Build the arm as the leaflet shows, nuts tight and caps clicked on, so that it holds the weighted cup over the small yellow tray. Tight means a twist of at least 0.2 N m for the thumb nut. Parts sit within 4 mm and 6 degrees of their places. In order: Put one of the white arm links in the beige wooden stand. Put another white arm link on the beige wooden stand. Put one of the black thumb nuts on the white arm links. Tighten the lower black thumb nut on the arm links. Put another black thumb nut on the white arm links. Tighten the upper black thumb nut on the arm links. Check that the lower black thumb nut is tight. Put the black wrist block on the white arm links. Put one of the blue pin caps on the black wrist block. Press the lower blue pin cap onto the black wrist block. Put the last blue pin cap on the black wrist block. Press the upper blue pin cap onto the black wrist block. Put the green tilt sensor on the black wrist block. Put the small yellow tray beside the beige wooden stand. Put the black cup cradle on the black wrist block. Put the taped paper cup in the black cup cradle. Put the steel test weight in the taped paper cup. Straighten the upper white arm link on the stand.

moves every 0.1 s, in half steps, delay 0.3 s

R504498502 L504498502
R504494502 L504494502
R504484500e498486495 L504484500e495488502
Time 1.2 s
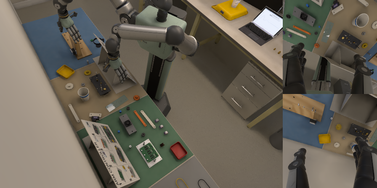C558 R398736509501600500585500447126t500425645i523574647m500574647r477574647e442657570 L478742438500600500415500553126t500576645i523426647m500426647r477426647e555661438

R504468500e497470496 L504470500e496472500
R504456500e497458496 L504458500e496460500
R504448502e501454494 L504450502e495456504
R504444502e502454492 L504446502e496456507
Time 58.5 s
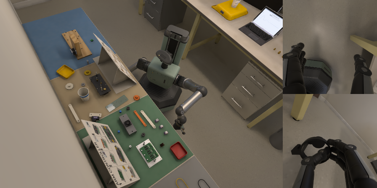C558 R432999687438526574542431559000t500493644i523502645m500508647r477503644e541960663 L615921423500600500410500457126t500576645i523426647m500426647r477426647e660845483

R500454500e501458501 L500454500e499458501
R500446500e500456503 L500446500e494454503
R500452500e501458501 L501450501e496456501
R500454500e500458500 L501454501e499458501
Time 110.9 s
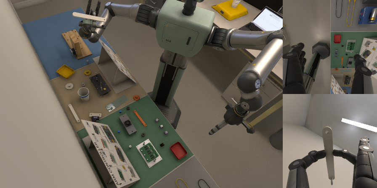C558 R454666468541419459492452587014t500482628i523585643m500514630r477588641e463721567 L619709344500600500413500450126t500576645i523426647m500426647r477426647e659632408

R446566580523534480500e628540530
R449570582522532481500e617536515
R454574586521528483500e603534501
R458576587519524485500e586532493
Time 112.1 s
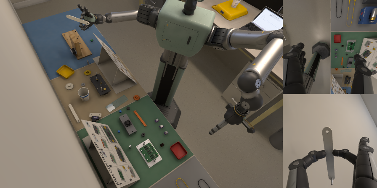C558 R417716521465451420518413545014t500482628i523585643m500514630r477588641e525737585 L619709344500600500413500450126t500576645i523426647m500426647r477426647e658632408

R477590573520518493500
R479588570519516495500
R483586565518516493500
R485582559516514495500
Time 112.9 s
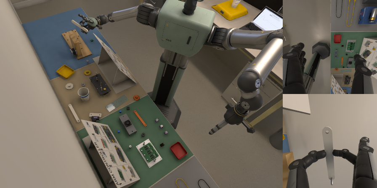C558 R407755551442478422516403516014t500482628i523585643m500514630r477588641e523731589 L619709344500600500413500450126t500576645i523426647m500426647r477426647e658632408

R491604548521520499500
R493610545522522501500
R496612535523526503500
R499614524523528503500
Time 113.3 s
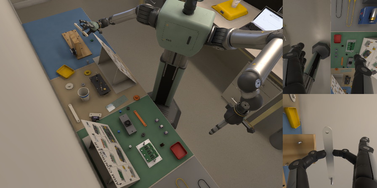C558 R404774561432489427516401500014t500482628i523585642m500514630r477588641e519733587 L619709344500600500413500450126t500576645i523426647m500426647r477426647e658632408

R495592509518522503500
R486562495512516504500
R481530488506508502500
R481510488503504500500
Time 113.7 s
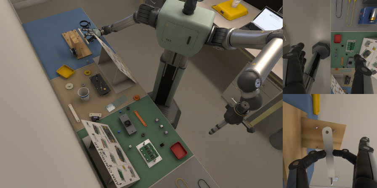C558 R402799568420498440517403482014t500482628i523585642m500514630r477588641e514742580 L619709344500600500413500450126t500576645i523426647m500426647r477426647e658632408

R488500493
hold
hold
hold
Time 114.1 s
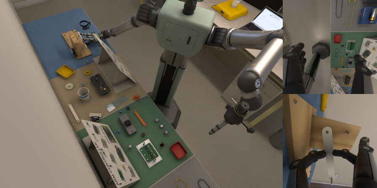C558 R398805566417499444517404476014t500482628i523585642m500514630r477588641e511747575 L619709344500600500413500450126t500576645i523426647m500426647r477426647e658632408

hold
hold
hold
R503498500
hold
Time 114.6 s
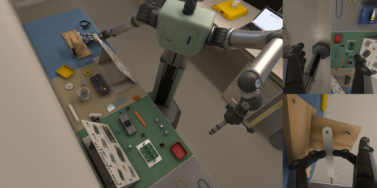C558 R398805565417499444517404476014t500482628i523585642m500514630r477588641e510747575 L619709344500600500413500450126t500576645i523426647m500426647r477426647e658632408

hold
Ri500505497m500477483r500505496
Rr500506496
Ri500505496r500507495
Ri500505496r500508493
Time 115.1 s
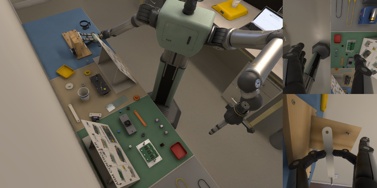C558 R398805565417499444517404476014t500482628i523585642m500514630r477588641e511747575 L619709344500600500413500450126t500576645i523426647m500426647r477426647e658632408

Ri500505496r500505496
Ri500505496r500505496
hold
Rr500505496
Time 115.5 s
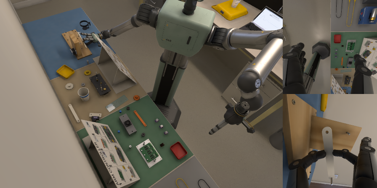C558 R398805565417499444517404476014t500482629i523588641m500514630r477595636e511747575 L619709344500600500413500450126t500576645i523426647m500426647r477426647e658632408

hold
hold
R497498498
R492498494
R489498491
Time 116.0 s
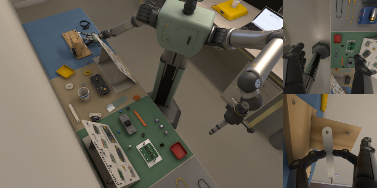C558 R398805565417499444517404476014t500482629i523588640m500514630r477600631e511747575 L619709344500600500413500450126t500576645i523426647m500426647r477426647e658632408

R487498490
R487498490
R489496491
R492496494
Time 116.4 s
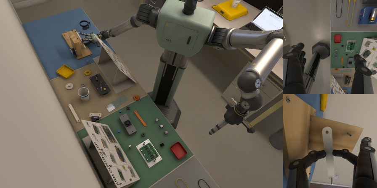C558 R396805564417499444517404476014t500482629i523588640m500514630r477600631e510747575 L619709344500600500413500450126t500576645i523426647m500426647r477426647e658632408

R495498496
R498498499
hold
hold
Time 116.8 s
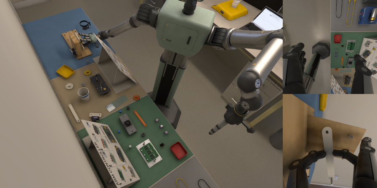C558 R393805562417499444517404476014t500482629i523588640m500514630r477600631e508748574 L619709344500600500413500450126t500576645i523426647m500426647r477426647e658632408

hold
R503498502502498501500
R501498506
hold
hold
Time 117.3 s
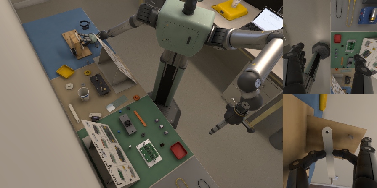C558 R393805561417499444517404476014t500482629i523588640m500514630r477600631e508748574 L619709344500600500413500450126t500576645i523426647m500426647r477426647e658632408

R500498500
R497498498
R494498498
R494498498
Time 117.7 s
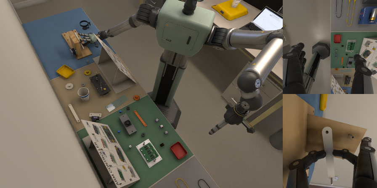C558 R393805562417499444517405476014t500482629i523588640m500514630r477600631e507748574 L619709344500600500413500450126t500576645i523426647m500426647r477426647e658632408

R495498496
R494498495
R494498495
R494498495
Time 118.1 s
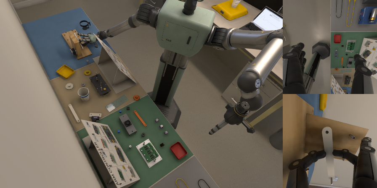C558 R391805561417499444517405476014t500482629i523588640m500514630r477600631e506748573 L619709344500600500413500450126t500576645i523426647m500426647r477426647e658632408

R495498496
R495498496
R495498496
R494498495i500505496r500505496
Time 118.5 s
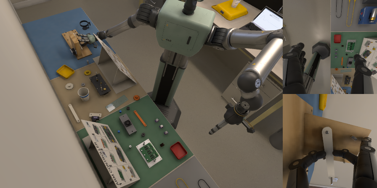C558 R390805560417499444517405476014t500482629i523588640m500514630r477600631e504748573 L619709344500600500413500450126t500576645i523426647m500426647r477426647e658632408

R494498495i500505496
R502498501i500505496r500503497
Ri500505496r500501499
hold
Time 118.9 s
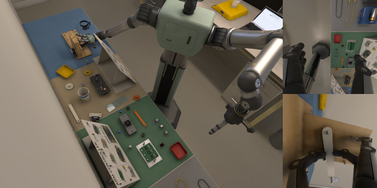C558 R389805559418499443518405476014t500482629i523590639m500514630r477601631e503748572 L619709344500600500413500450126t500576645i523426647m500426647r477426647e658632408

Ri500505496
hold
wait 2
R498498499
R497498498
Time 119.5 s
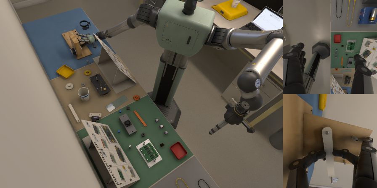C558 R389805559418499443518405476014t500482629i523591639m500514630r477604628e503748572 L619709344500600500413500450126t500576645i523426647m500426647r477426647e658632408

R494498495
R492498494
Ri500505496
Ri500505496
Ri500505496
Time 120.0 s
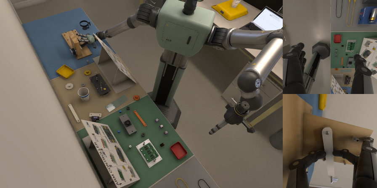C558 R389805559418499443518405476014t500482629i523592638m500514630r477604628e503748572 L619709344500600500413500450126t500576645i523426647m500426647r477426647e658632408

Ri500505496
Ri500505496
R494498495i500505496
R495498494
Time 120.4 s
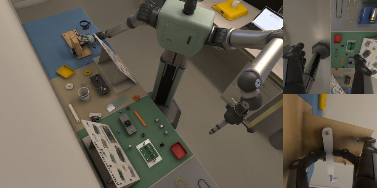C558 R388805559418499443518405476014t500482629i523594636m500514630r477604628e502749572 L619709344500600499413500450126t500576645i523426647m500426647r477426647e658632408

R495498494
R493498492i500505496
hold
Ri500504496
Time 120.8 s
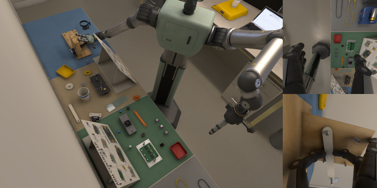C558 R388805558417499444518405476014t500482628i523600632m500514630r477604628e502749571 L619709344500600500413500450126t500576645i523426647m500426647r477426647e658632408

Ri500504496
Ri500504496
Rt500510495i500503497m500481487
R497498498t500504498i500501499m500492496
R502498501500500500500t500499500i500499501m500499500
R503500502m500501500
Rt500499500
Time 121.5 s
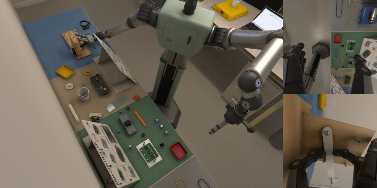C558 R387805558417499444517405476014t500482628i523603629m500514630r477604628e502748572 L619709344500600499413499450126t500576645i523426647m500426647r477426647e658632408

R502498501t500499500m500501500
Rt500497500m500502500
Rt500494501m500507500
Rt500494501m500508500r500499501
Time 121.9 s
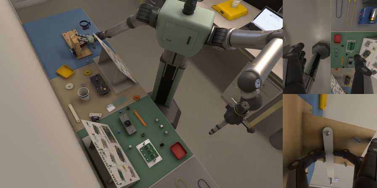C558 R388805558417500444517404476017t500480628i523602630m500515630r477604628e503748572 L619709344500600500413500450126t500576645i523426647m500426647r477426647e658632408

Rt500494501i500501499m500505500
R502498504
hold
Rt500501500
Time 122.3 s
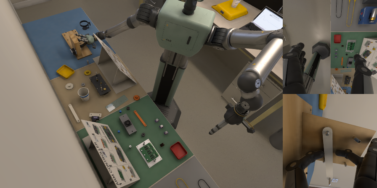C558 R388805558417500444517405476028t500476629i523602630m500521630r477604628e503748572 L619709344500600500413500450126t500576645i523426647m500426647r477426647e658632408

R502498501t500503500
hold
R508498506t500498500m500504500
R523498516t500494500m500507501
R536496525t500490502m500510502
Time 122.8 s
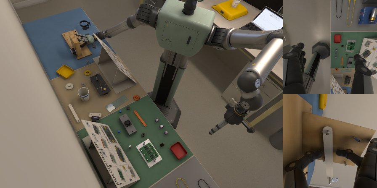C558 R388805559417500444517405476031t500474629i523601630m500522630r477603629e503748572 L619709344500600500413500450126t500576645i523426647m500426647r477426647e658632408

R540492526497500500500t500489506m500512506
R534484521494498501500t500488511m500512511
R527472514492496501500t500489513m500510513
R520458510488494503500t500489510m500508509
